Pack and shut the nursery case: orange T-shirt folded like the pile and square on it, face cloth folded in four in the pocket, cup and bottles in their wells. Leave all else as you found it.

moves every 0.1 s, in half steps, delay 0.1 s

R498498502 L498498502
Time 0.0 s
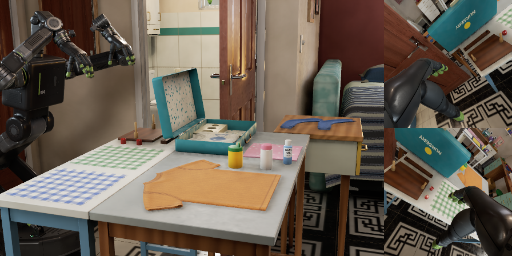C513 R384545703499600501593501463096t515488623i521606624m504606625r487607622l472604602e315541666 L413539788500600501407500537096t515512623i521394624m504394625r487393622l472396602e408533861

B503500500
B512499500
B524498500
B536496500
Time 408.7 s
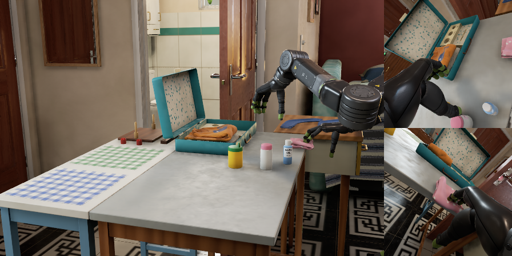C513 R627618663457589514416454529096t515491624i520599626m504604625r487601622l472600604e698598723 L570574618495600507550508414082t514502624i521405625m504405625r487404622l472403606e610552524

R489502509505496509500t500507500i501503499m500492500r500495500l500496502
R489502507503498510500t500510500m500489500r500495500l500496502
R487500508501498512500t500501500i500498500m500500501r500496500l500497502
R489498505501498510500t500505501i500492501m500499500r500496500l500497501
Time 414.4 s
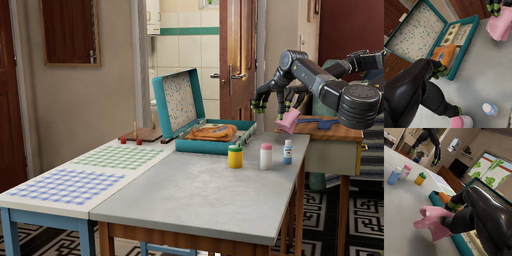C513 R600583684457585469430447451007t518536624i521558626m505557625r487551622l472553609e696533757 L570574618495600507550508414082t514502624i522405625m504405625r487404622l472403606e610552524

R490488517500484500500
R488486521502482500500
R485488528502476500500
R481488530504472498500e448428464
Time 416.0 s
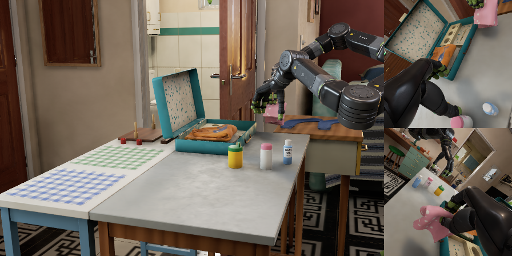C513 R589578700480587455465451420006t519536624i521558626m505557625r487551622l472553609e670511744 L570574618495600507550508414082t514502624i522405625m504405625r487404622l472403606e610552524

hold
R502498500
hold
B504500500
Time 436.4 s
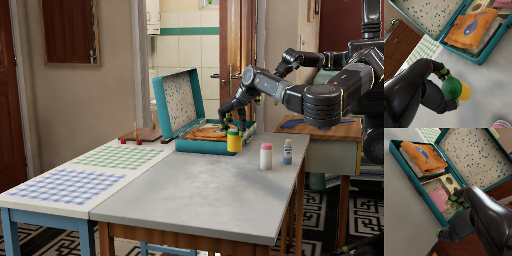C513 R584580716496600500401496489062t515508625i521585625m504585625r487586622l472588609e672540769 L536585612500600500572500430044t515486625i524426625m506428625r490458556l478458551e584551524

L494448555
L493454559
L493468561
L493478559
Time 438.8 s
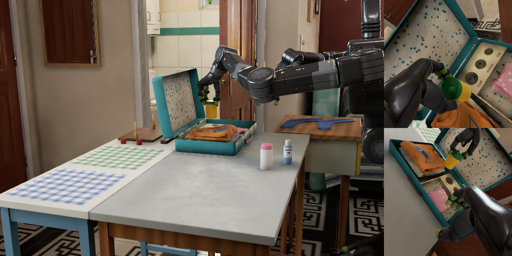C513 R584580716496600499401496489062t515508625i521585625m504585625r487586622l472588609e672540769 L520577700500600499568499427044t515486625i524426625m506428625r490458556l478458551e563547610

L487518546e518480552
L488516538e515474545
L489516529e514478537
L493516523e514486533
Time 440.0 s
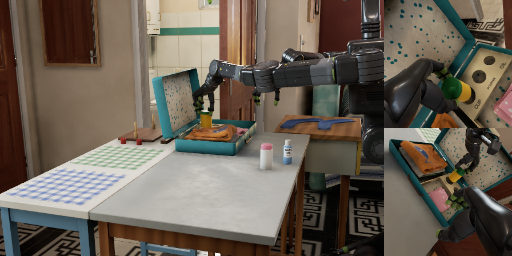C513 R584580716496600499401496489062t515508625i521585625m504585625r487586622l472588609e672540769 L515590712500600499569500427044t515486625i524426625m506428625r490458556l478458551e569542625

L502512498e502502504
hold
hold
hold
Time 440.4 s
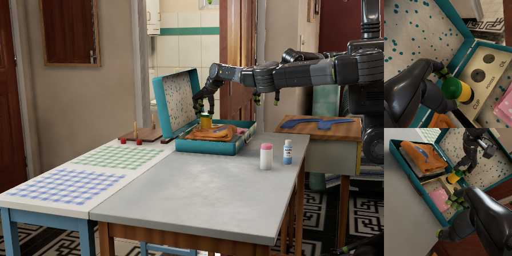C513 R584580716496600499401496489062t515508625i521585625m504585625r487586622l472588609e672540769 L515592713500600499568500427044t515486625i524426625m506428625r490458556l478458551e569542625

hold
hold
L503498494
hold
hold
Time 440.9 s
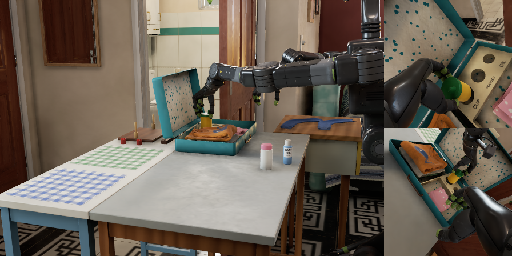C513 R584580716496600499401496489062t515508625i521585625m504585625r487586622l472588609e672540769 L515592712499600499569500427044t515486625i524426625m506428625r490458556l478458551e569543625

L502496496
hold
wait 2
L504498496
L503500494
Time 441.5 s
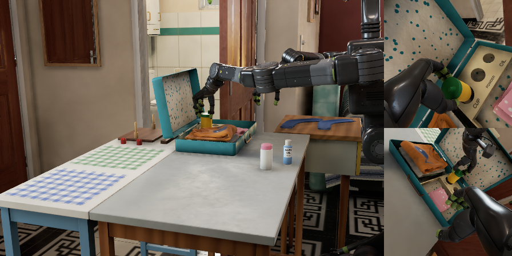C513 R584580716496600499401496489062t515508625i521585625m504585625r487586622l472588609e672540769 L515592712500600499569500427044t515486625i524426625m506428625r490458556l478458551e568543624

L505502491e495494493
L505504493e495492494
L504504496
L504508498
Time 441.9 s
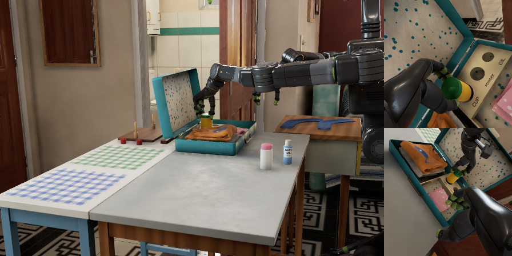C513 R584580716496600499401496489062t515508625i521585625m504585625r487586622l472588609e672540769 L516593711499600499569500427044t515486625i524426625m506428625r490458556l478458551e567542623

L504510498
L504510498
L502510498
L502510498t502487498i498507499r500499500
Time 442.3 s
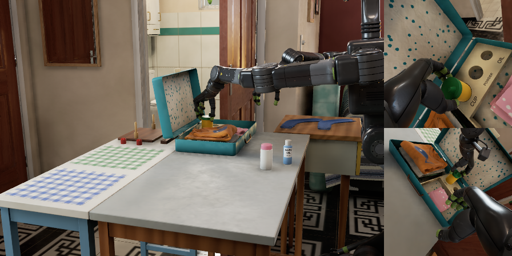C513 R584580716496600499401496489062t515508625i521585625m504585625r487586622l472588609e672540769 L516596711500600499569500427044t515486625i524426625m506428625r490458556l478458551e568543623

L502510498
L502510498
L502508498
L502508498
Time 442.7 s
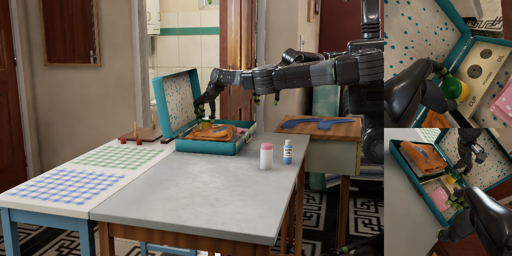C513 R584580716496600499401496489062t515508625i521585625m504585625r487586622l472588609e672540769 L516598711500600499569500427044t516486624i523425625m506428625r490457556l478458550e568545623

L502506498
L502506498t500488499
L502504498
L502504498
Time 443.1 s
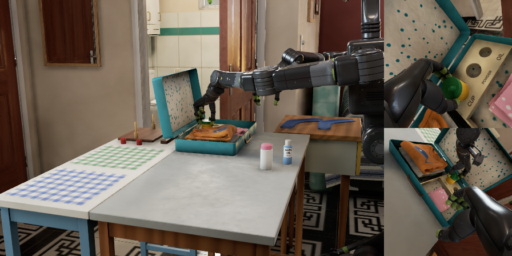C513 R584580716496600499401496489062t515508625i521585625m504585625r487586622l472588609e672540769 L516600711500600499569500427044t516486624i523425625m506428625r490457556l478458550e568546624

L502506498
L502508498
L502496498
hold
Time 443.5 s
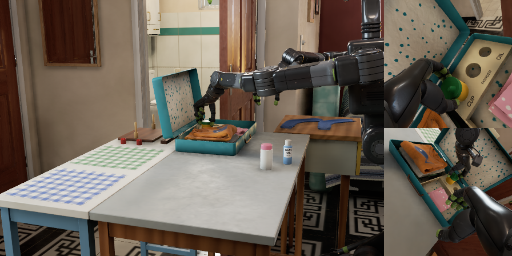C513 R584580716496600499401496489062t515508625i521585625m504585625r487586622l472588609e672540769 L516601712499600499568500427044t516486624i523426625m506428625r490457556l478458550e569546624

hold
Lt499488498i500507499
hold
hold
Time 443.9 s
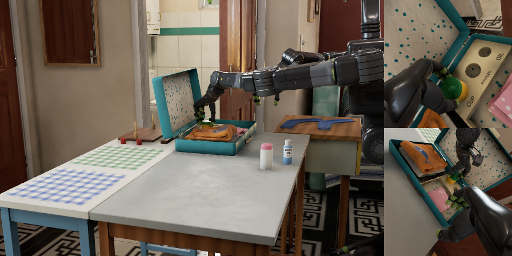C513 R584580716496600499401496489062t515508625i521585625m504585625r487586622l472588609e672540769 L516601712500600499569500427044t515486624i524426625m506428625r490457556l478458550e569546624

Lt500494500i499503500m500502500
Lt501500500i499500500m500501500
Lt501501500i499499500m500499500
Lt501501500i500498500m500498500
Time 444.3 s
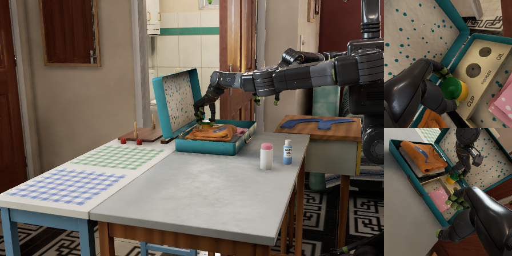C513 R584580716496600499401496489062t515508625i521585625m504585625r487586622l472588609e672540769 L516601712500600499569500427046t515487624i523425626m506428625r490457556l478458550e569546624

Lt500502500i500498500m500497500
Lt500503500i500497500m500497500
Lt500503500i500495500m500493500r500501504l500502503
Lt500501500l500501503
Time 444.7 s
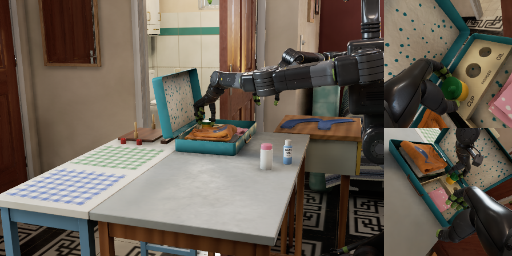C513 R584580716496600499401496489062t515508625i521585625m504585625r487586622l472588609e672540769 L516601712500600499569500427051t515490624i523422626m506424625r490457556l478458551e569546624

Lt500498500m500495500r500502507l501502506
Ll501501503
Lt500502500i500495500m500495500r500500503l501502503
L502496498m500495500r500500502l501501503
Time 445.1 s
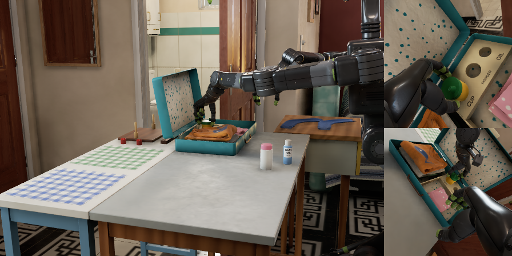C513 R584580716496600499401496489062t515508625i521585625m504585625r487586622l472588609e672540769 L516601712500600499569500427056t515489624i523419626m506419625r490459563l478460556e569546624

L502492496t500504500i500495500m500495500r500500502
L502490496t500503500
L502484496i500498500m500498500r500500501l500500501
L504478496r500501501
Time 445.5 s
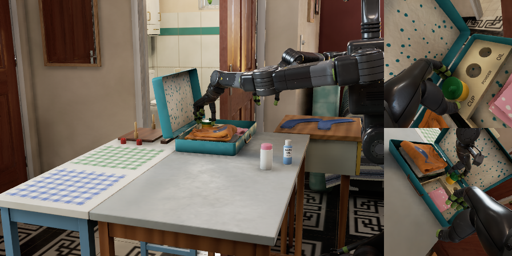C513 R584580716496600499401496489062t515508625i521585625m504585625r487586622l472588609e672540769 L516600711500600499569500427065t515493624i523413626m506413625r490459565l479461559e568545623

L504468496t500501500
L502464496
L504460496
L503460492
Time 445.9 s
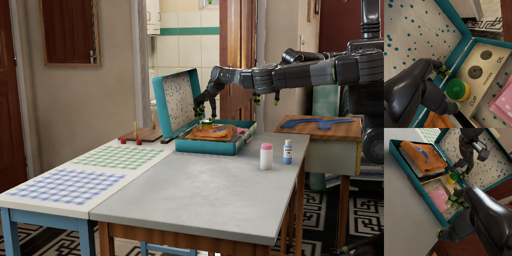C513 R584580716496600499401496489062t515508625i521585625m504585625r487586622l472588609e672540769 L517594711499600499568500427067t515494624i524412626m506412625r490460566l479461559e567542622

L504458483500502500500
L505458471e480474466
L505456459500502500500e474472451
L506452449500502500500e473474443
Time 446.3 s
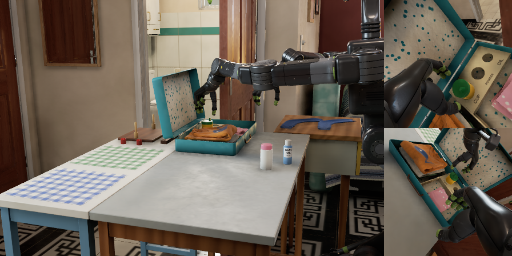C513 R584580716496600499401496489062t515508625i521585625m504585625r487586622l472588609e672540769 L517587709499600499568500427067t515494624i524412626m506412625r490460566l479461559e565539618

L507460457500504498500
L503476475
hold
L502498500500500500500
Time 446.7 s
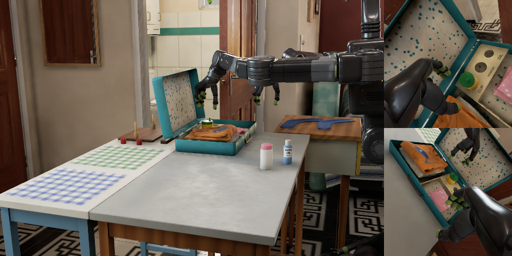C513 R584580716496600499401496489062t515508625i521585625m504585625r487586622l472588609e672540769 L518580701500600499566500425067t515494624i524412626m506412625r490460566l479461559e560535609

L502498500
hold
Ri500501500
Rt500497500i500504500m500502500r500499500
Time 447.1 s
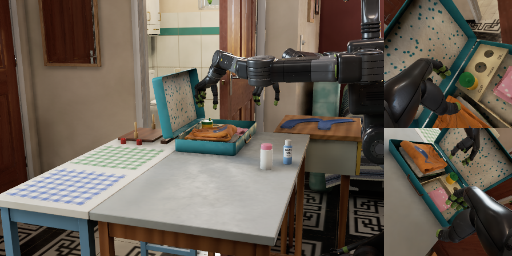C513 R584580716496600499401496489062t515508625i521585625m504585625r487586622l472588609e672540769 L518580701500600499567500425067t515494624i524412626m506412625r490460566l479461559e560535609

Rt500491501i501510501m501507501r500484496l501493501
Rt500485500i502516500m502514501r501462478l504471496
Rt500483498i502515499m502518500r502458458l507451474
Ri501510498m502514499r503472455l505460455
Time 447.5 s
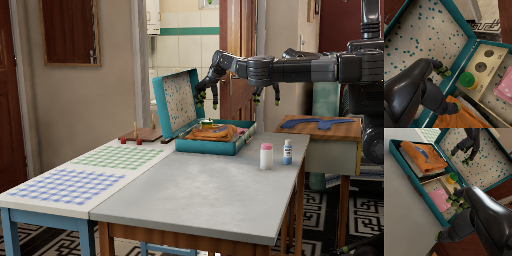C513 R584580716496600499401496489086t515497625i523599626m505595627r487558610l475568609e672540769 L518580701500600499567500425067t515494624i524412626m506412625r490460566l479461559e560536609

Rm501508499r502490469l503481458
Rl500500475
Rr500500497l500503492
Rr500500496l500501496
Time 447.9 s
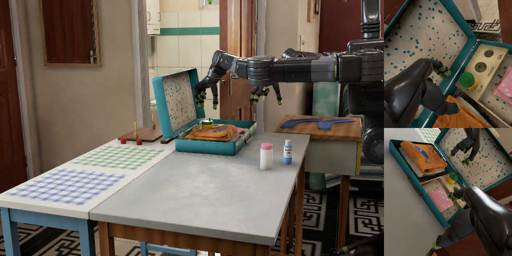C513 R584580716496600499401496489096t515488623i523605624m506606626r490540570l478539562e672540769 L518580701500600499567500425067t515494624i524412626m506412625r490460566l479461559e560536609

hold
hold
hold
hold
hold
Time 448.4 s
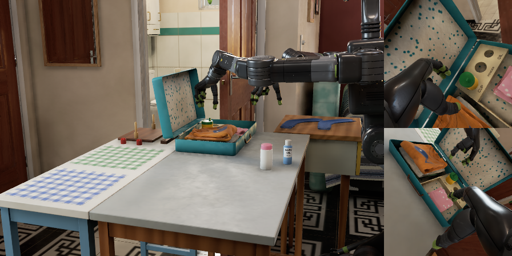C513 R584580716496600499401496489096t515488623i523605624m506606626r490540567l478539560e672540769 L518580701500600499567500425067t515494624i524412626m506412625r490460566l479461559e560536609

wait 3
L500494482
L498490464
L496484450502502500500
R501496494 L498482444502504500500
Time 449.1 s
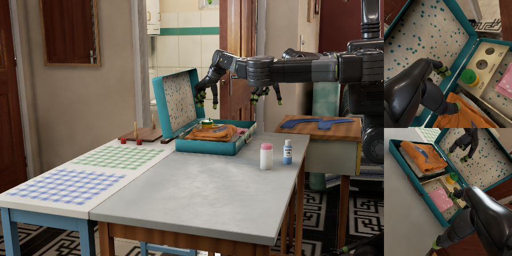C513 R584580716496600499401496489096t515488623i523605624m506606626r490540567l478539560e672540769 L518578696499600500566500425067t515494624i524412626m506412625r490460566l479461559e559535602

R499494488 L497482440
R497492478500498498500t500501500i500499500m500499499 L497482438500504502500
R494492468502496498500 L494482434e493492436
R494490462502496498500t500501501m500498500 L492482430502504500500e494492434
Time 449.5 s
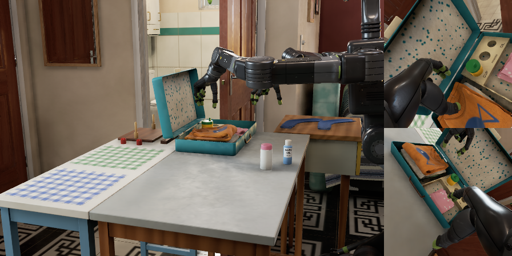C513 R584579712497600499401497487096t515489623i523602626m506605625r490540567l478539560e668541768 L517575684498600500564501423067t515494624i524412626m506412625r490460566l479461559e556535590

R493490459502496498500 L492484428502506500500e496496432
R495490456500496496500t500501501i501502500m500498501 L494488426502506500500e500502432
R494490450500496496500i501503499m500499500 L495488422502506502500e504502427
R494490450500494498500t500502501i500502500m500498500 L497488418
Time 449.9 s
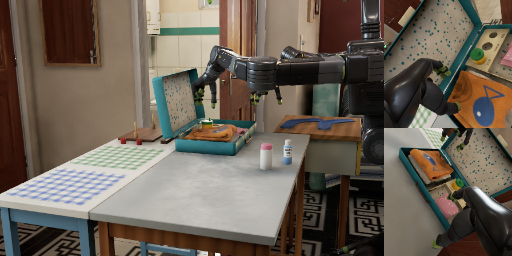C513 R582577704499600500401499485096t515490624i524602626m506603625r490540567l478539560e659542767 L515572669498600502561503421067t515494624i523412626m506412625r490460566l479461559e557534575

R496494446502494498500m500499500 L496494414500506500500
R496492444502494498500t500502501i500498500m500498500 L494494412500506500500
R495494440500494498500t500505501r500501499 L492496410502506500500
R493496438500492498500t500502500i500502499 L490500409502506500500
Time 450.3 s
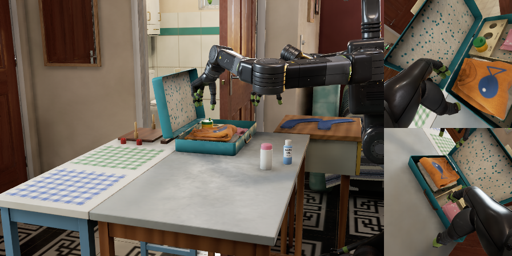C513 R581577693501600500402501481093t515492624i523598627m506601625r490540567l478539560e648543763 L514572652497600503558504419067t515494624i523412626m506412625r490460566l479461559e560536559

R492496434500492500500t500502501m500499500 L487500405502506502500
R490496429500492500500t500505501i500503499m500497500r500500498l501500498 L487498405502506502500e530500428
R490498427500492500500t501500500m500499500r500499500l501500500 L489500407502508502500e530498432
R487500423500490500500t500501500i501504499m500498500e427502456 L489498407502508502500
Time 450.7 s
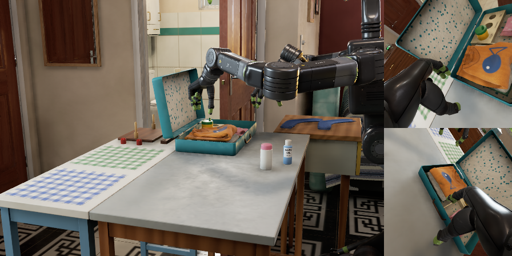C513 R579576679501600500403501475087t515496625i523597627m506599625r490540565l479539559e634544757 L511572633496600505554506416067t515494624i523412626m506412625r490460566l479461559e566537545

R487502419500488500500t500497499r500500501l500500501e428500452 L488498411502506500500
R486498417500488502500t500500499i501502498 L486494417502506500500
R490500415500488500500 L485496419502506502500
R490500413500488500500i500498499m500499500 L485500419502506502500
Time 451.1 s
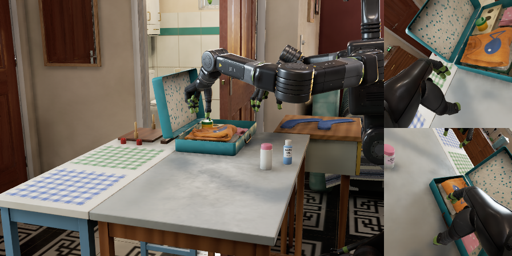C513 R576577662501600501406502467088t515496624i524599626m506598625r490540566l479539560e620544746 L508572616496600507550508414067t515494624i523412626m506412625r490460566l479461559e572537534

R488500409500488500500t500503501i499500500m500497500 L487500423502506502500
R488500409498488502500t500501500i500499500m500499500 L490502429500506500500
R490498413498488502500i500498500 L490498433500506500500
R490496417498488500500m500499500e456494429 L489496435502506502500
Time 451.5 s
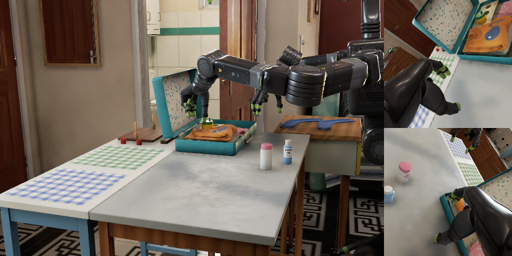C513 R573577646501600501408501460085t515497625i524598625m506597625r490540566l479539560e610545735 L505573602495600508547509412067t515494624i523412626m506412625r490460566l479461559e576538529

R487496421500490500500m500499500e460490430 L489496441502506502500
R485500421500490502500t500501500i500499500m500499500e466494431 L492500451
R484502429498490502500e473500437 L497500472500502500500
R485502437498490500500
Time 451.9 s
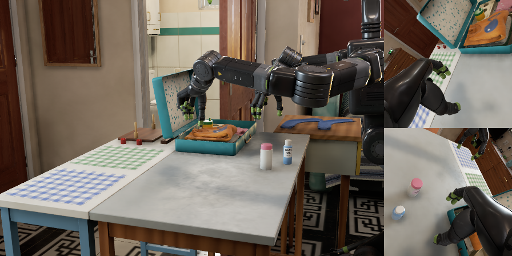C513 R570577628501600501412501453084t515498624i524596625m506596625r490540566l479539560e601544718 L503573590495599510544511411067t515494624i523412626m506412625r490460566l479461559e580538525

R485506443500492500500t500501500i500499500m500499500
R488508447500492502500t500502500i500498500m500498500
R490512449498492502500t500506501i500497501e485488457
R490514451498492500500t500502500i500498500m500498500e486474461
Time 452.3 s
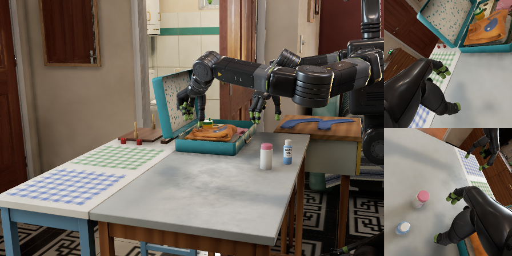C513 R567580616501600501415501447080t515500624i524594625m506595625r490540566l479539560e598543708 L503573590495599509544511411067t515494624i523412626m506412625r490460566l479461559e580538525

R491514455500494500500e487466461
R491514455500494500500e489468459
R491512457498494502500m500499500e491482461
R491512461t500501500i500499500
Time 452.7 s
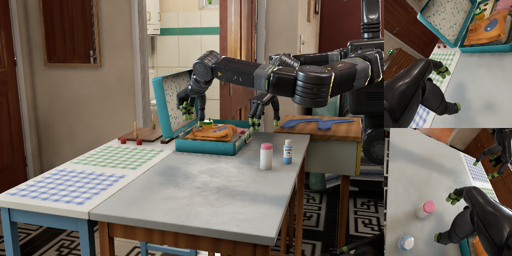C513 R565582608501600501417502444078t515501624i524593625m506594625r490540566l479539560e596538702 L503573590495599509544511411067t515494624i523412626m506412625r490460566l479461559e580538525

R494512466498496500500m500499500
R497514472500496500500
R497512474500496500500m500499500
R496510478500496502500
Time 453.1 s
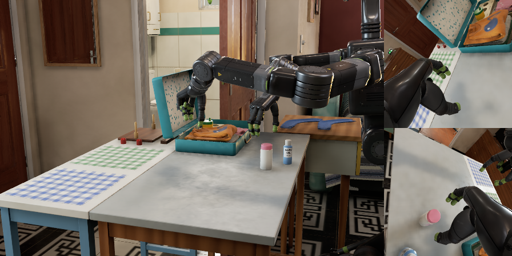C513 R563586601501600501419502442076t516501624i524592625m506593625r490540566l479539560e595539695 L503573590495599509544511411067t515494624i523412626m506412625r490460566l479461559e580538525

R496504486
hold
hold
hold
R502498502
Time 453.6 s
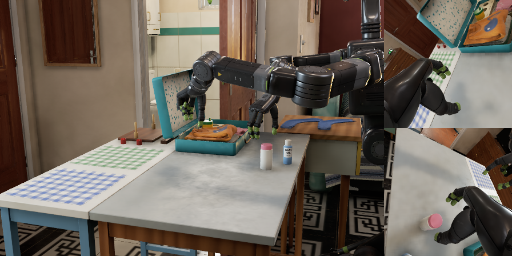C513 R562587598501600501420501441076t516502624i524592625m506592625r490540566l479539560e595540692 L503573590495599509544511411067t515494624i523412626m506412625r490460566l479461559e580538525

hold
R504498502 L502496504
hold
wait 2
R504504504t499501500i500499500m500499500
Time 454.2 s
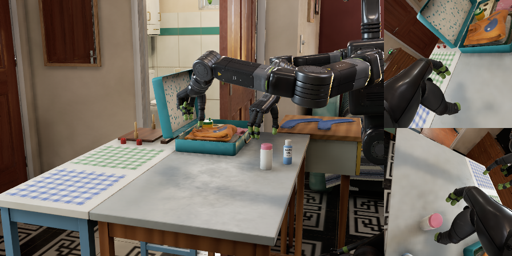C513 R562587598501600501420501441076t516502624i524592625m506592625r490540566l479539560e595540692 L503573591495599509544511411067t515494624i523412626m506412625r490460566l479461559e579538526

R506510503t499502500i500498500m500498500 L502498502
R506514501t500505500i500497500
R506516499498500500500t500502500m500498500
R506518501t500504500i500498500m500498500
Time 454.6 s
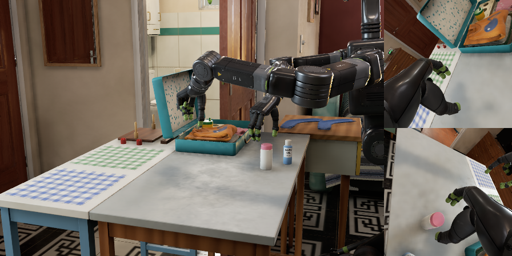C513 R563590599501600501420501441070t515505624i524589625m506590625r490540566l479539560e595542693 L503573591495599509544511411067t515494624i523412626m506412625r490460566l479461559e579538526

R506520503t500501500m500498500
R504520502
R504522502
R502522502i500499500m500499500
